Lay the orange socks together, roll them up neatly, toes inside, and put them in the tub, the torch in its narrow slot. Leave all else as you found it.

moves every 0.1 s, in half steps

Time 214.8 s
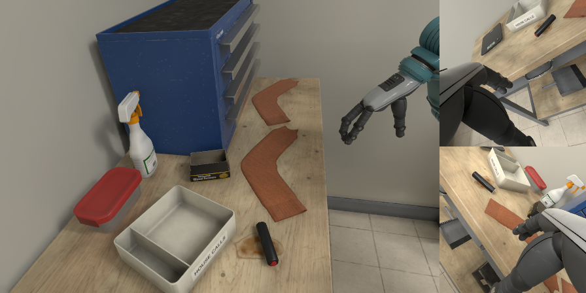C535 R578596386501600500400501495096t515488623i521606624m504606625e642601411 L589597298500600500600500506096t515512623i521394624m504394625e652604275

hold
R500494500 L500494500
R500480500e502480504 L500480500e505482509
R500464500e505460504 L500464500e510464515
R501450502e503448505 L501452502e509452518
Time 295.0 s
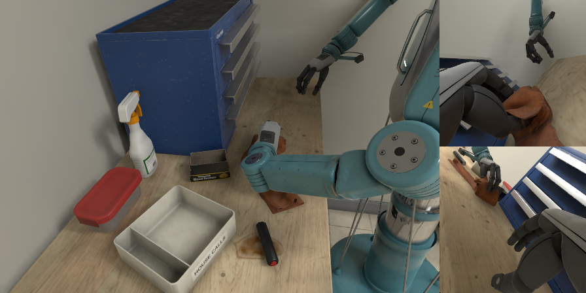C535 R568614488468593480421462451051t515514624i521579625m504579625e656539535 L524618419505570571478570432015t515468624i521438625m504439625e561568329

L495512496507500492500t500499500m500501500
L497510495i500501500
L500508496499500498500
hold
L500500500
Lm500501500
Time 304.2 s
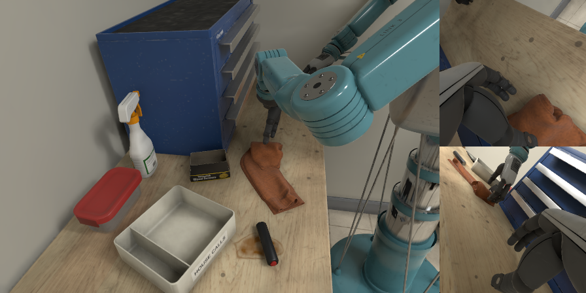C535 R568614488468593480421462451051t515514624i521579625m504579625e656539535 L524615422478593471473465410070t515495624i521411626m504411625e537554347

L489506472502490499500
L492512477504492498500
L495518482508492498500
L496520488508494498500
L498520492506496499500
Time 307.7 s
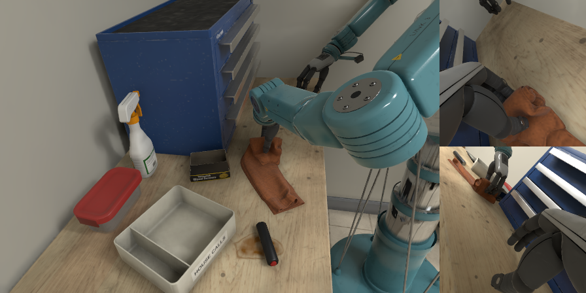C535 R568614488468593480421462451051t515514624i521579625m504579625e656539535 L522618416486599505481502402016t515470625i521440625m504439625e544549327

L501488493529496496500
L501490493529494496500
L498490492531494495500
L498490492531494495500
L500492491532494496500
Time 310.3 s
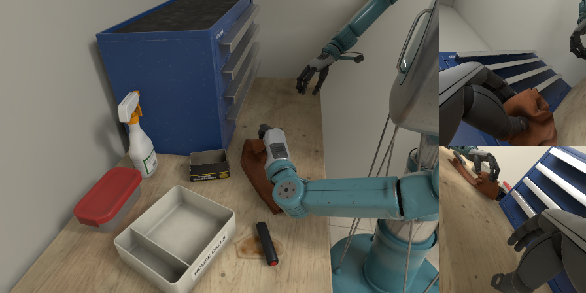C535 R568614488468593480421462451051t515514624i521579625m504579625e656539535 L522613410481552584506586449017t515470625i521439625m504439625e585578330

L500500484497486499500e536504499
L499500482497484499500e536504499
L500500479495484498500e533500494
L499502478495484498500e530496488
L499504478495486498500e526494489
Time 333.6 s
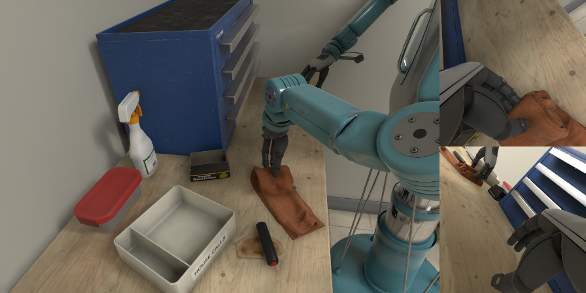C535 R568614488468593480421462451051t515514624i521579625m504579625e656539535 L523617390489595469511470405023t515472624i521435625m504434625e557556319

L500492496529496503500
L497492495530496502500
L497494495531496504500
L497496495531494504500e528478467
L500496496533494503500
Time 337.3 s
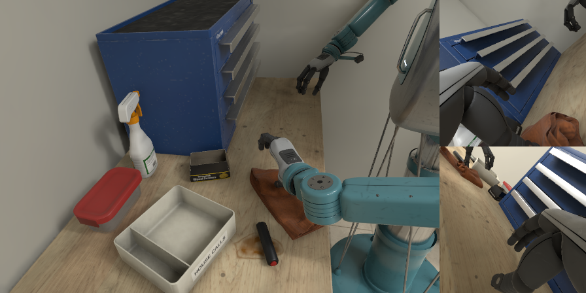C535 R568614488468593480421462451051t515514624i521579625m504579625e656539535 L522611388475576559521564426088t515510622i521407626m504407625e600573319

L500478504463496490500t501511499i500485499m500483500
L499484503463498490500t500498502i500491498
L499492503465498489500t499493503
L501498502465496489500t499495502
L501504502465496489500e427436473
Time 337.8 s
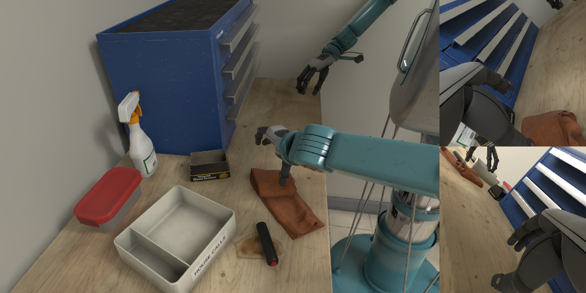C535 R568614488468593480421462451051t515514624i521579625m504579625e656539535 L522609388481593530527534410096t515513623i521398626m504394625e585553303

L502510504465498489500e449474498
L500516500465498489500e466506513
L498518496466496491500e473516517
L498518496470496491500e475516518
L499516498476496493500
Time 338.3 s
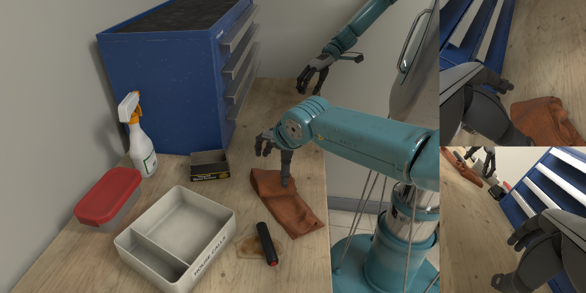C535 R568614488468593480421462451051t515514624i521579625m504579625e656539535 L522614387488599501531505405096t515513623i521399626m504394625e575553305

L499510498485498497500
L499504498495500498500
hold
L500500500
hold
L502500499t500495502i500502500m500505500
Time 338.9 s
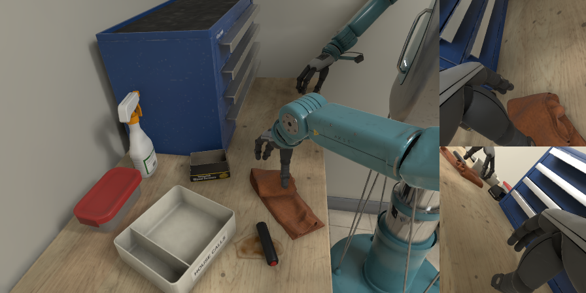C535 R568614488468593480421462451051t515514624i521579625m504579625e656539535 L522615386489599497532500405096t515513623i521399626m504394625e573554307

L504500495t500489502i500508500m500511500
L506500490500502500500t500489501i501508499m500512500
L507502487502504499500t500495500m500505500
L507504487503506501500t500497500i500500499m500505500
L506506486503506501500i500501500m500502500
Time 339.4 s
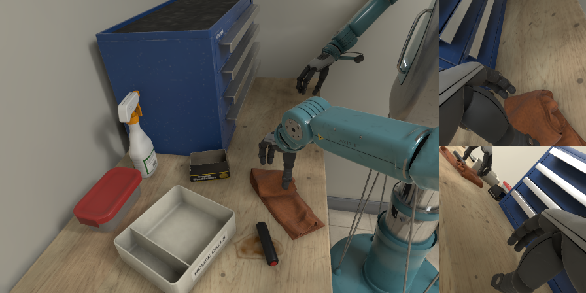C535 R568614488468593480421462451051t515514624i521579625m504579625e656539535 L524615384489599498529502404079t515501625i521408625m504406625e574551305

L505508488503506501500t500494501i500504501m500503500
L502512492t500497500i500501500
L502516495500504500500t500498500i500502500
L500516496500504500500t500502499i500498499
L498516496t500501500i500498500
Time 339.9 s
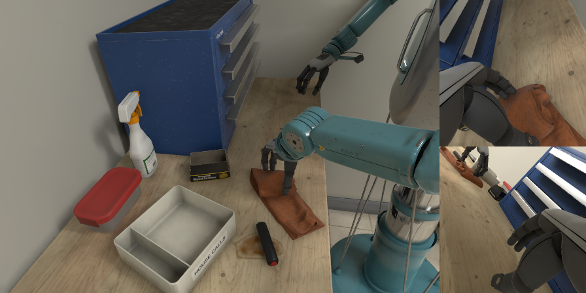C535 R568614488468593480421462451051t515514624i521579625m504579625e656539535 L524619382489599500525503403075t515499625i521410625m504408625e574549304

L499516498500502500500
L500516500
L500512500
L500508500
L500506500500502500500
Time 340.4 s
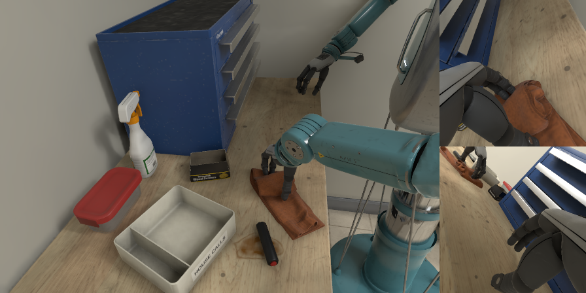C535 R568614488468593480421462451051t515514624i521579625m504579625e656539535 L524622382489599500524503403076t515499625i521408626m504408625e574551305

hold
hold
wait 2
L497500504499498498500t500497500i500504500m500505500
L498500508t500492500i500510500m500511500
L496500514t500490500i500511500m500512500
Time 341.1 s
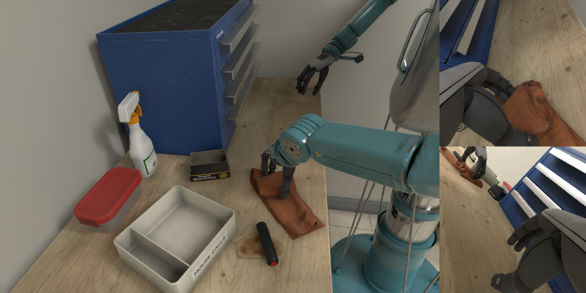C535 R568614488468593480421462451051t515514624i521579625m504579625e656539535 L524622383490599499524502403064t516494625i521415626m504415625e573551305

L495500516t500491500i500511500m500512500
L495500516t500491500i500512500m500512500
L497500515t500491500i500512500m500512500
L496500514t500491500i500507500m500505500
L498502513t500490500i500506500m500505500
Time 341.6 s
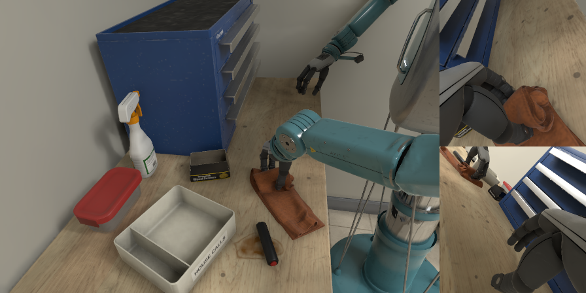C535 R568614488468593480421462451051t515514624i521579625m504579625e656539535 L523622387490599499524502403036t516481625i521430626m504430625e572554308

L498500510t500499499
Lt500495499i500507499m500505500
Lt500491498i500510498m500507499
Lt500490498
Lt500491499i500507499m500505499
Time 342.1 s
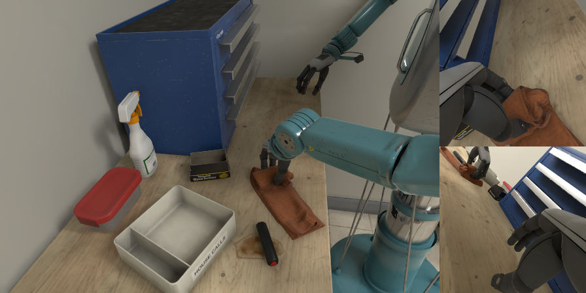C535 R568614488468593480421462451051t515514624i521579625m504579625e656539535 L523622388490599499524502403017t516471623i521440624m504438625e572555309

Lt500496499
Lt500499500i500502500
Lt500501500m500502500
hold
Lt500501500
Li500500501
L500500500503500501500t499501501
L500498500511500503500
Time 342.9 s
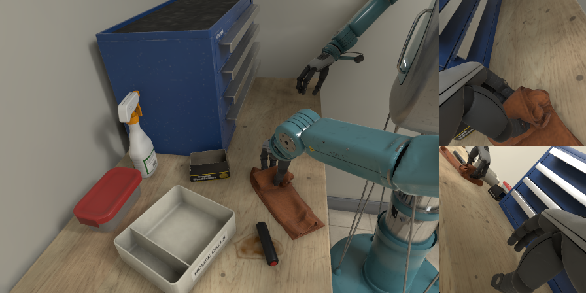C535 R568614488468593480421462451051t515514624i521579625m504579625e656539535 L523622388489599501524504403017t515473624i521441626m504441625e572555309

L499496498516500505500
L498496496519500506500t500499500i500501500m500501501
L501496497521500505500t500498500m500502501
L501496497523498506500i500502499m500502500
L499494498526498506500e522498490
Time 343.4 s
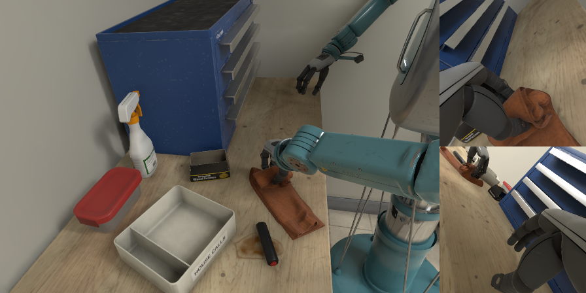C535 R568614488468593480421462451051t515514624i521579625m504579625e656539535 L522621388484597520524523406015t515473625i521442625m504442626e575552305

L498496496527498508500t500498500i500502500m500502500
L499496498527498508500
L500496500527498508500
L499496503529498507500t500497499i500502499m500502499
L501498502530500509500
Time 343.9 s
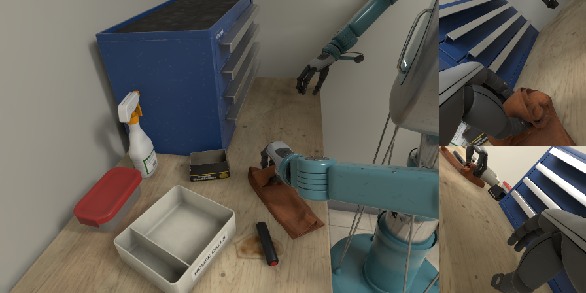C535 R568614488468593480421462451051t515514624i521579625m504579625e656539535 L522619388478588543524547415013t515471624i521443625m504443626e589562309

L500498500530500509500
L500498500529500507500i500502500
L500498500527500508500
L498500501527498508500
L498500501524498507500
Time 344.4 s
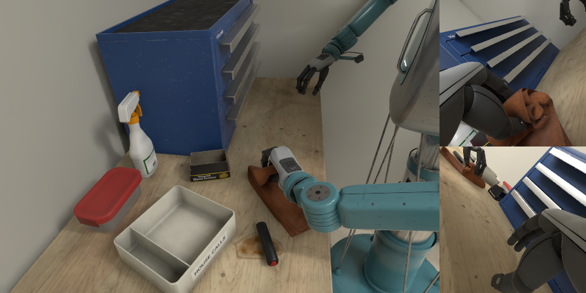C535 R568614488468593480421462451051t515514624i521579625m504579625e656539535 L522618389472572563520569430012t516471624i521444626m504444625e599574321

L500500500523500506500
L500502500521500505500
L500502500518500504500
L501502502515500503500
hold
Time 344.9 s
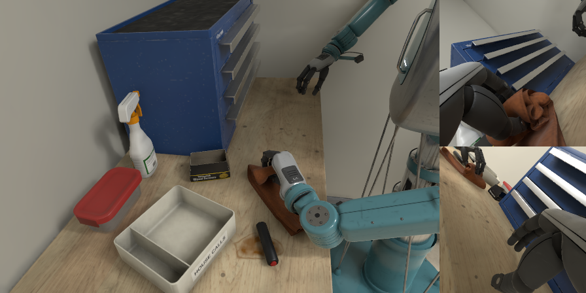C535 R568614488468593480421462451051t515514624i521579625m504579625e656539535 L522618390469559574517580443012t515471624i521444626m504444625e600579328

hold
hold
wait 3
L500504496490500498500
L502508490479500495500t499506502i500492502m500493502
L505504484470498491500t499524503i500471503m500477504e502468449
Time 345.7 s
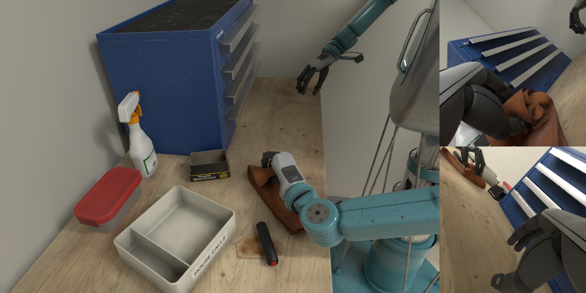C535 R568614488468593480421462451051t515514624i521579625m504579625e656539535 L522619389470565570518576437015t515472625i522442626m504442626e600577326

L507498483465498489500t500537499i500457500m500457501
L507492480462498489500t501533496i500461496
L508494477461498487500t501530494
L507498476461498487500t501526493m500487497
L508500477464498488500t502521493
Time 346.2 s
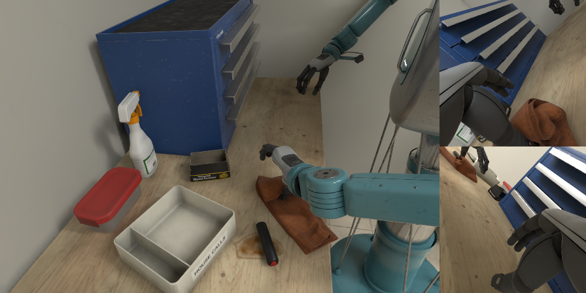C535 R568614488468593480421462451051t515514624i521579625m504579625e656539535 L524618382477587544526549417096t515512623i522395624m504399627e595562308

L507500480467498488500
L507500483470498491500t500503499e419406455
L507502483476500493500t499492503e420412470
L507502483480500493500t499490504e430424483
L507502487486498494500t500492503e455450492
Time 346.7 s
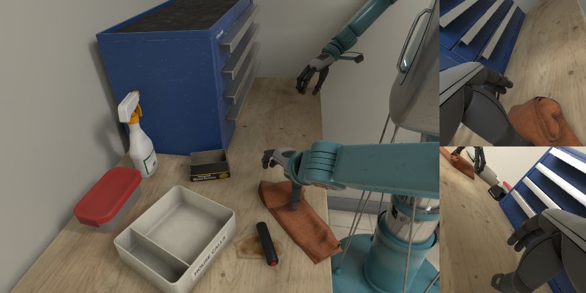C535 R568614488468593480421462451051t515514624i521579625m504579625e656539535 L526619377484597520530524408096t515517621i522394624m504393625e577540298

L504502491492498498500
L503502494t500498501
L502502495e511508499
L501502497499498498500e512510501
hold
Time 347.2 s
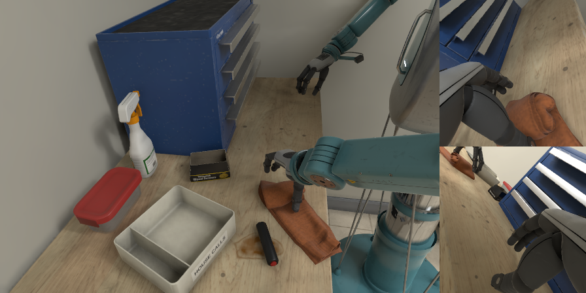C535 R568614488468593480421462451051t515514624i521579625m504579625e656539535 L527619375485598516531520407096t515513623i522394624m504393625e576538297

hold
hold
hold
L502498499495498498500
L503494501492496498500e493492499
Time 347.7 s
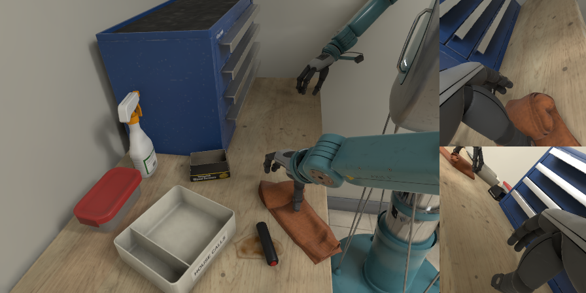C535 R568614488468593480421462451051t515514624i521579625m504579625e656539535 L527619375486598513533517407096t515513623i522394624m504393625e576538298

L503494501488494495500e507508501
L502498499486492494500
L498502496484490495500
L498506496486492494500
L498510496486492494500
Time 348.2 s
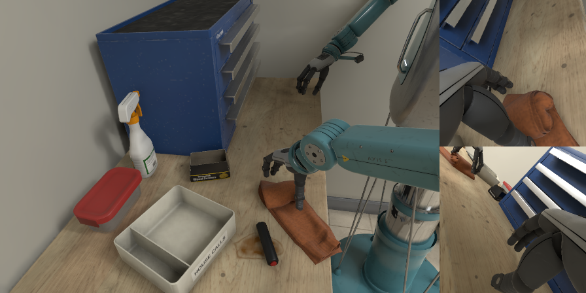C535 R568614488468593480421462451051t515514624i521579625m504579625e656539535 L527620374490600500540504408096t515513623i522394624m504393625e579544299

L499514498488494495500
L498514501492496498500
L498514501495498498500
L498512501496498497500
L500512500
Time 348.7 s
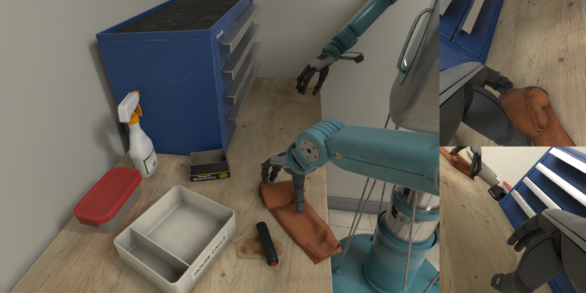C535 R568614488468593480421462451051t515514624i521579625m504579625e656539535 L527623374493600494543497410096t515513623i522394624m504393625e579548301

hold
L500502500
hold
hold
L503502496t500495501i499510501m501506500
L507504492503498501500t500489501i499515501m501512500
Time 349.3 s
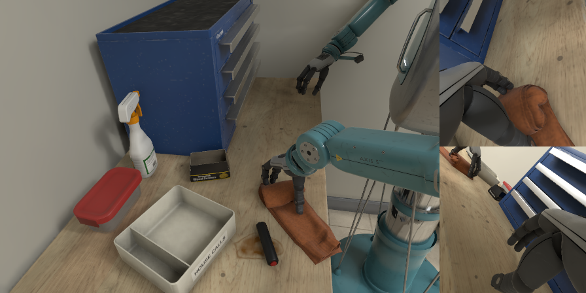C535 R568614488468593480421462451051t515514624i521579625m504579625e656539535 L527624373493600494543497410096t515509624i521401625m504396625e579549301

L510498485514500506500t500489501i500514501m500512500
L510490481527500513500t500487500i500512500m500512500
L509488479531500515500t500487500i500512500m500512500
L507490483531500515500t500488500i500511500m500512500
L505494484532498517500t500487500i500505500m500512500e410406496
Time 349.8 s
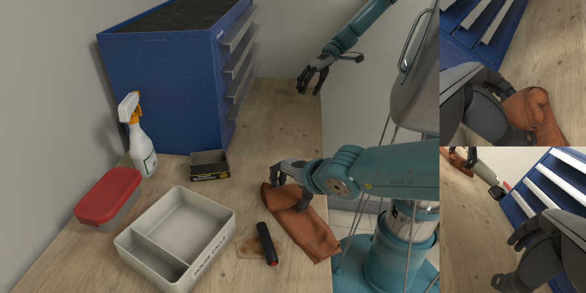C535 R568614488468593480422462451051t515514624i521579625m504579625e656539535 L529622369482597517542523412057t516490624i521420626m504416625e579536296

L504496486535498518500t500496500i500505500m500505500e414434512
L505496493537500519500t500497500m500505500e453482514
L504492498537500519500t500497500m500504500e493518508
L501494506536500517500e518542504
L499494514536502517500t500497500i500503500m500501500
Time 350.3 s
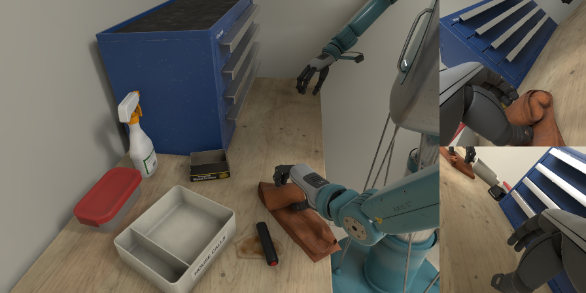C535 R568614488468593480421462451051t515514624i521579625m504579625e656539535 L529620370468582547536556426045t515484624i521424625m504424625e569531298

L496496518536502517500t500493499i500507499m500502499
L494496519534500516500t500491499i500508499m500503499
L494496519528500514500t500501500i500497500m500500501
L495498521522500511500t500504501m500499501
L502502495491500496500
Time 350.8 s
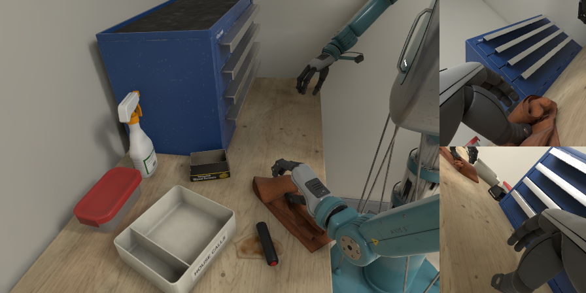C535 R568614488468593480421462451051t515514624i521579625m504579625e656539535 L528618375459564565528576442042t515482624i521425625m504424626e576546301

L503502485
hold
hold
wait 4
L499494503499500498500t500503500i500496500m500496500
L498486505496502497500t500509500i500491500m500490500
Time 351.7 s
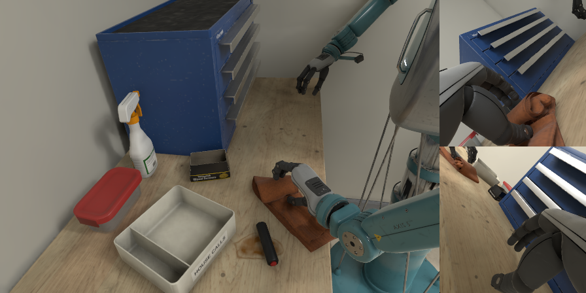C535 R568614488468593480421462451051t515514624i521579625m504579625e656539535 L528618373462571559531570436045t515483625i521423625m504423626e574541300

L497482506494504497500t500514500i500486500m500486500
L497482506491504496500t500512500i500488500m500488500
L495484512486504494500i500493500
L494488514480506493500
L492492515476508490500
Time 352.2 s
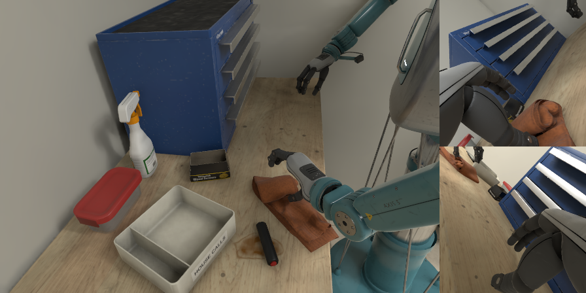C535 R568614488468593480421462451051t515514624i521579625m504579625e656539535 L527615375468579552531561427074t515497625i521409625m504408626e568532299

L492494515471508488500
L494496514468508487500
L497498515468508487500
L499498514469508489500e492484502
L498498513469508489500e514506492
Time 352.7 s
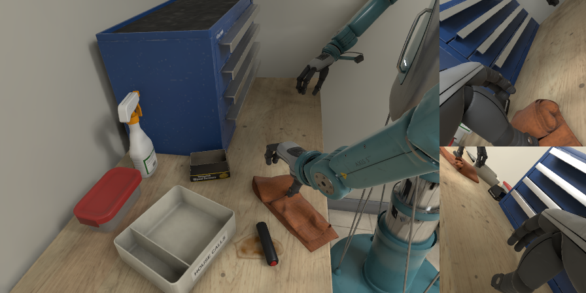C535 R568614488468593480421462451051t515514624i521579625m504579625e656539535 L526614378480593531531536412075t515498625i521409625m504408626e560523301

L498502510469508489500e522524490
L500508509469510489500e522538495
L501512511468510492500e514544504
L503516510470510491500e498540513
L499516507470508491500e487536518
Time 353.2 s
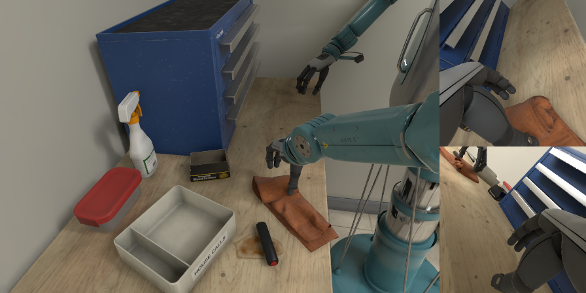C535 R568614488468593480421462451051t515514624i521579625m504579625e656539535 L527616380489599505525508403075t515498625i521409625m504408626e564532301

L500518504470508491500
L500518504472508495500
L499518503475508495500
L501518502479506495500
L501516502482504496500
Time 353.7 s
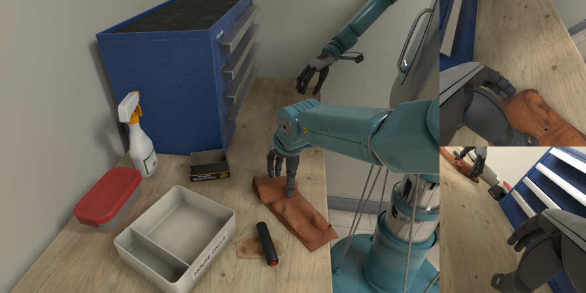C535 R568614488468593480421462451051t515514624i521579625m504579625e656539535 L527621380494598482518483403075t515498625i521409625m504408626e561542306

Lt500501500
L500502500496502500500t500496500i500503500m500502499
L500500500t500492500i500506500m500503499
L500500500500500500500t500491500i500506500
Li500505500m500503500
